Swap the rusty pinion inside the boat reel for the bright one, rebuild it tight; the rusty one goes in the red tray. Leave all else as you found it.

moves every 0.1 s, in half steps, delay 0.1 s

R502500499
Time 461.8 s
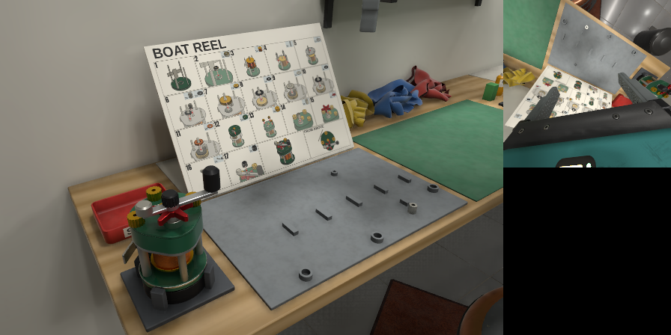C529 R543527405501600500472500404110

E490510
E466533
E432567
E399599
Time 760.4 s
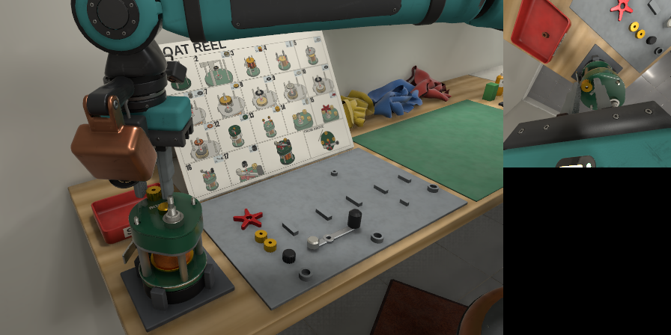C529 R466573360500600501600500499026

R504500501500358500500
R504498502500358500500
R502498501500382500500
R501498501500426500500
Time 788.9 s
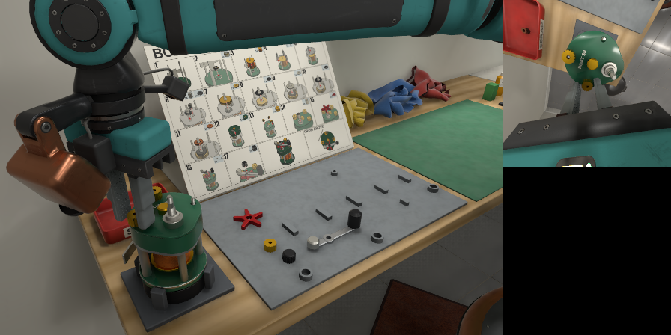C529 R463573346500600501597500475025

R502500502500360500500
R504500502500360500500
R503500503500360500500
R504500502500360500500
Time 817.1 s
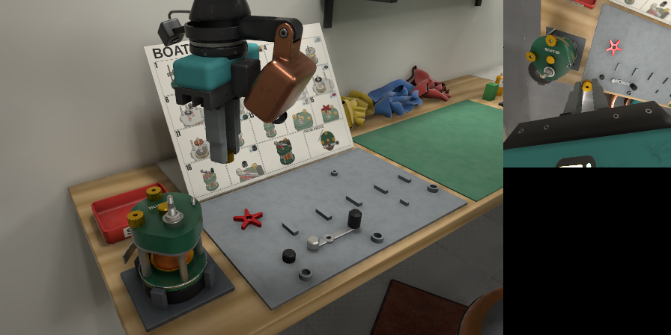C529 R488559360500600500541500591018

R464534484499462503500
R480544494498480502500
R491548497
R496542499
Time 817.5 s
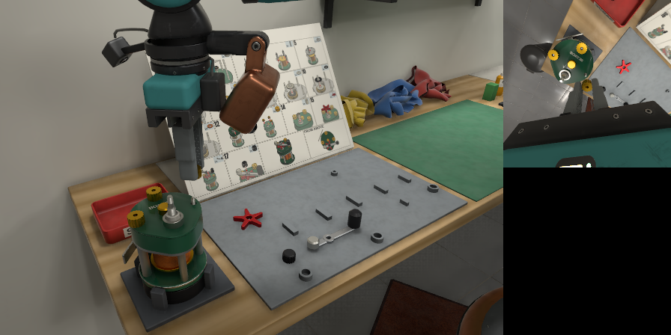C529 R479565357499600500513500599018

R498526500
hold
R502504502
hold
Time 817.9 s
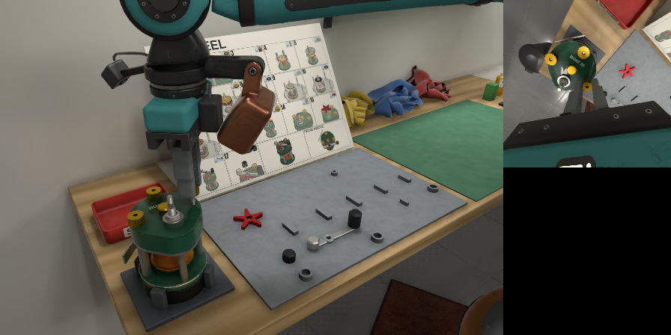C529 R478569356499600500513500599018

hold
R504504501
R504508501
R504512499
R502514500
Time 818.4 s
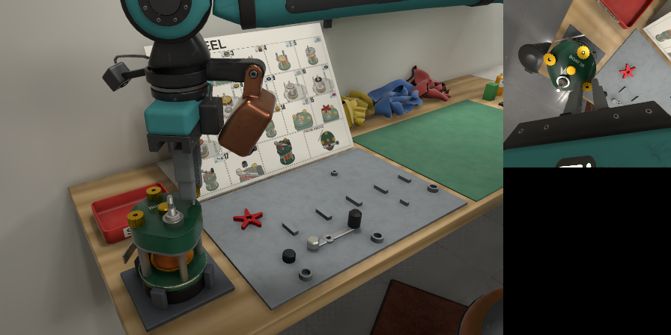C529 R479570356499600500513500599018

R502514500
R504514501
hold
hold
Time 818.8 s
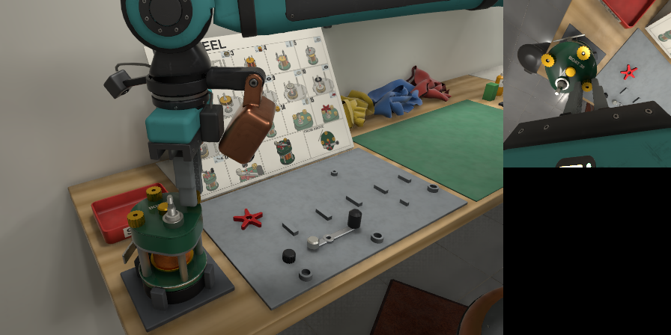C529 R478572356499600500513500599019

hold
R504504501500544498500
R502504502500588498500
R504504501500622498500
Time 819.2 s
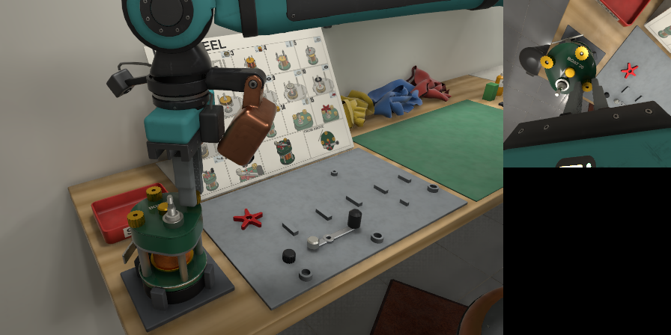C529 R479572356499600500523500597018

R504504501500634500500
R504504500500638500500
R504504502500640500500
R504504501500640500500
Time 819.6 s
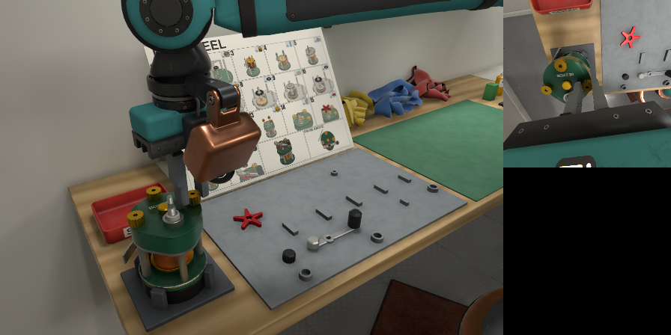C529 R479572357499600501583500556018

R504504500500640500500
R504504499500640500500
R504504498500640500500
R504504500500640500500
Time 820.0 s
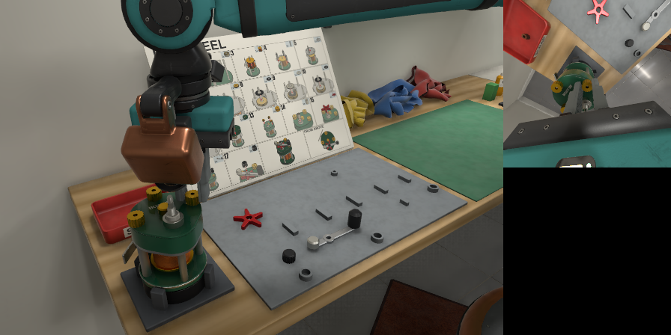C529 R480572357500600501598500480018

R504504499501640502500
R504504498499640503500
R504504499498640501500
R504504498500640500500
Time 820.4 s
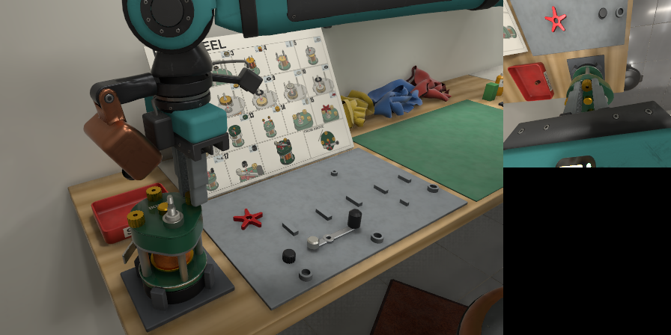C529 R480572356500600501547500412018

R504504497500640500500
R502504499500640500500
R502504498500640500500
R502504498500640500500
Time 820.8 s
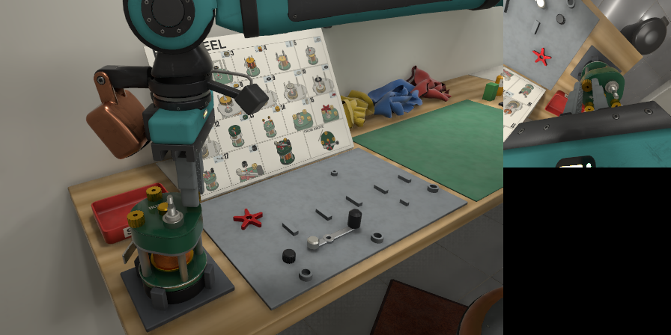C529 R480572356500600500480500402018

R502504499500640500500
R502504499500640500500
R502504499500640500500
R501504498500640500500
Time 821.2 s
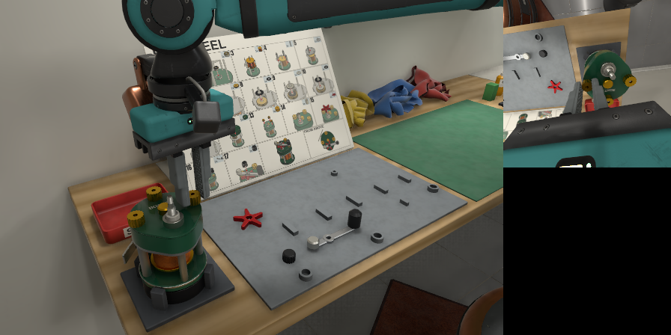C529 R480572355500600500411500453018

R500504500500640500500
R500504500500640500500
R500504500500640500500
R500504500500640500500
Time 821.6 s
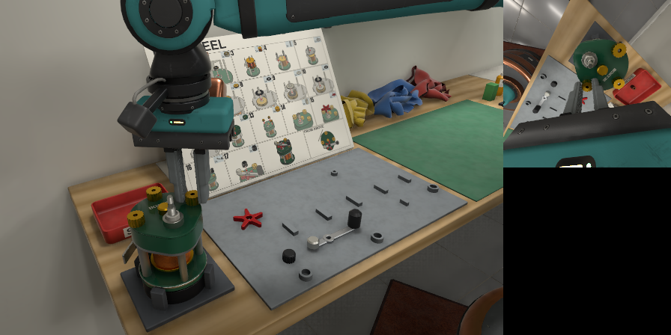C529 R479572355500600500402500520018

R502502499500634500500
R502502499498596501500
R502502499498554501500
hold
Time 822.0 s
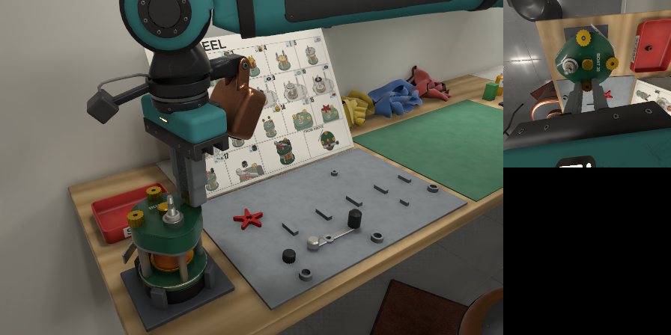C529 R479572356500600500436500577018

hold
hold
hold
R503502500500502500514
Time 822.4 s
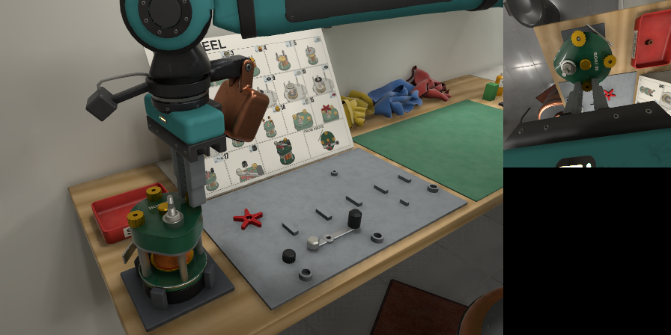C529 R479572356500600500440500580018

R503502500500502500507
hold
hold
R503500502499476502500
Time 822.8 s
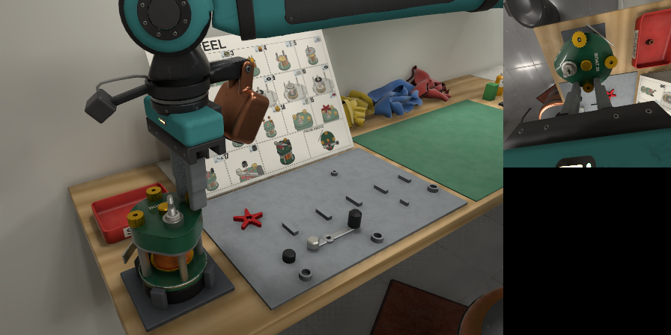C529 R479573355500600500440500580025

R504502501499432502500
R506502502500394500500
R506500503500370500500
R504500502500362500500
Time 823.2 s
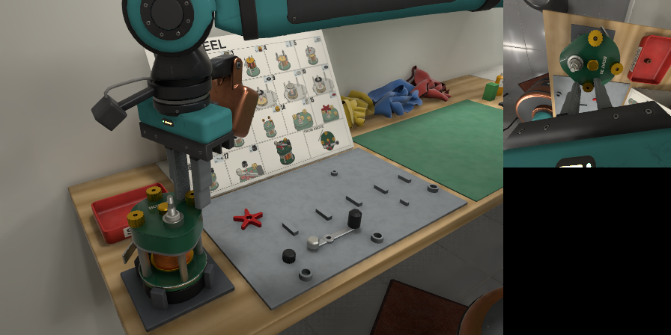C529 R479573355500600500415500552025

R504500503500360500500
R502500501500360500500
R502500502500360500500
R502500502500360500500
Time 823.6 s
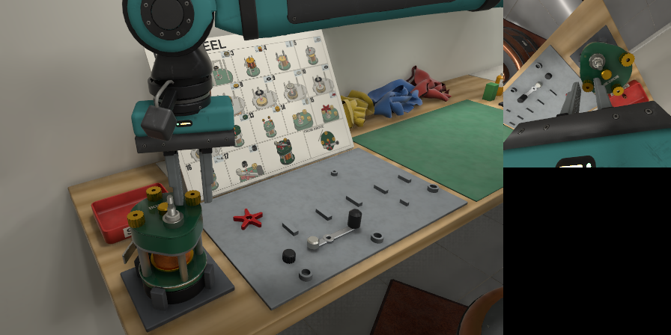C529 R480573355501600500406501466025

R502500501500358500500
R502500501500358500500
R501500501499358501500
R501500502498360501500
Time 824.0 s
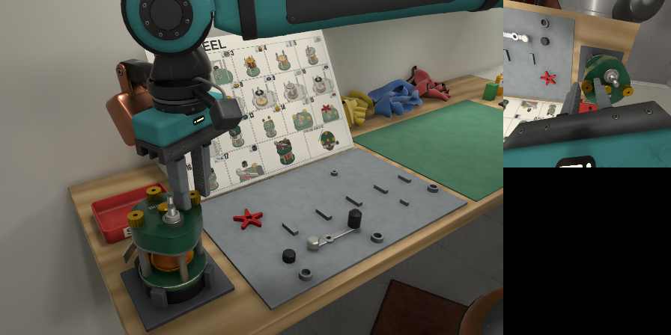C529 R480573355501600501450501413025

R503500503498360501500
R504500501500360500500
R504500502500360500500
R504500501500360500500
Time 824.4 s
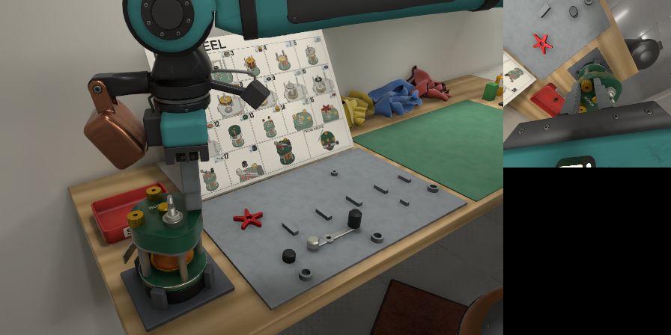C529 R480573356500600501536501407025

R502500501500360500500
R502500501500358500500
R501500501500358500500
R501500502499358498500
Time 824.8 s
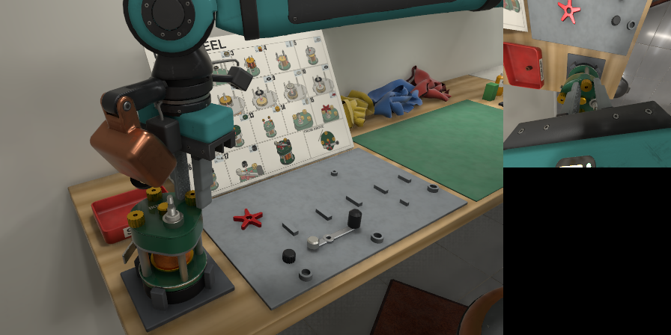C529 R480573356500600501588501452025

R501500502499360498500
R500500502500360500500
R502500502500360500500
R502500502500360500500
